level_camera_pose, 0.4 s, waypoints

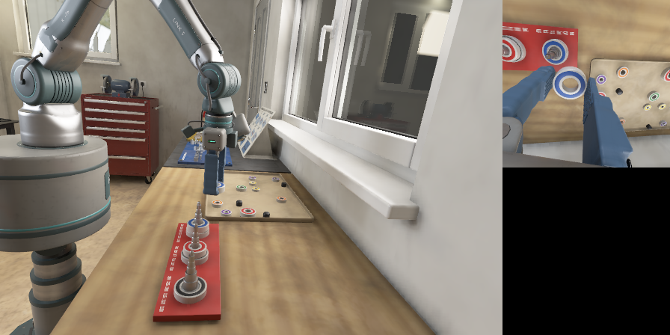R -68 231 658, 2 99 10, 10 -11 99, 51. Base. Camera 1156, 2 27 96, 100 -9 0
R483558414502599510510489599051 B500500500

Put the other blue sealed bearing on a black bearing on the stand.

R481557376500600510492490599042
